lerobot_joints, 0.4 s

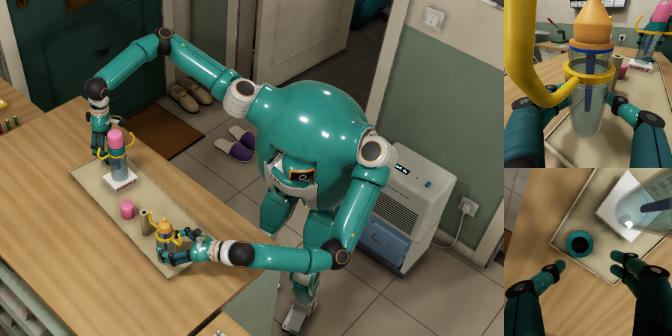R joints 106 121 -94 97 107 -82 -25, 353 -587 88, 1 1 -100, 93 37 2, 65, tips 0 -42 145, 12 40 147, -12 41 146. L joints 70 17 -34 79 -96 44 -131, 571 -182 77, 19 -95 -25, -98 -19 0, 48, tips 0 33 145, 12 -32 146, -12 -33 146. Torso joints 430. Base. Camera 1439 495 1500, -63 -31 -71, -49 87 6
{"right_j1.pos": 105.6, "right_j2.pos": 120.6, "right_j3.pos": -93.8, "right_j4.pos": 96.7, "right_j5.pos": 106.8, "right_j6.pos": -82.4, "right_j7.pos": -24.6, "right_grip.pos": 52, "right_thumb_x.pos": 0.0, "right_thumb_y.pos": -41.8, "right_thumb_z.pos": 145.5, "right_index_x.pos": 11.5, "right_index_y.pos": 40.3, "right_index_z.pos": 146.9, "right_middle_x.pos": -11.5, "right_middle_y.pos": 40.9, "right_middle_z.pos": 146.4, "left_j1.pos": 70.3, "left_j2.pos": 17.4, "left_j3.pos": -33.6, "left_j4.pos": 79.1, "left_j5.pos": -95.9, "left_j6.pos": 43.9, "left_j7.pos": -130.9, "left_grip.pos": 38, "left_thumb_x.pos": 0.0, "left_thumb_y.pos": 32.6, "left_thumb_z.pos": 144.8, "left_index_x.pos": 11.5, "left_index_y.pos": -32.3, "left_index_z.pos": 146.2, "left_middle_x.pos": -11.5, "left_middle_y.pos": -32.9, "left_middle_z.pos": 146.2, "t1.pos": 430.0, "forward.pos": 0.0, "left.pos": 0.0, "turn_left.pos": 0.0}

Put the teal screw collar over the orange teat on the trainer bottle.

{"right_j1.pos": 103.4, "right_j2.pos": 122.9, "right_j3.pos": -95.8, "right_j4.pos": 101.5, "right_j5.pos": 106.4, "right_j6.pos": -78.2, "right_j7.pos": -23.0, "right_grip.pos": 52, "right_thumb_x.pos": 0.0, "right_thumb_y.pos": -41.5, "right_thumb_z.pos": 145.5, "right_index_x.pos": 11.5, "right_index_y.pos": 40.0, "right_index_z.pos": 146.9, "right_middle_x.pos": -11.5, "right_middle_y.pos": 41.4, "right_middle_z.pos": 146.5, "left_j1.pos": 70.3, "left_j2.pos": 17.3, "left_j3.pos": -33.7, "left_j4.pos": 79.0, "left_j5.pos": -95.9, "left_j6.pos": 43.9, "left_j7.pos": -130.9, "left_grip.pos": 27, "left_thumb_x.pos": 0.0, "left_thumb_y.pos": 4.2, "left_thumb_z.pos": 135.1, "left_index_x.pos": 11.5, "left_index_y.pos": -9.3, "left_index_z.pos": 140.3, "left_middle_x.pos": -11.5, "left_middle_y.pos": -10.0, "left_middle_z.pos": 140.3, "t1.pos": 429.9, "forward.pos": 0.0, "left.pos": 0.0, "turn_left.pos": 0.0}
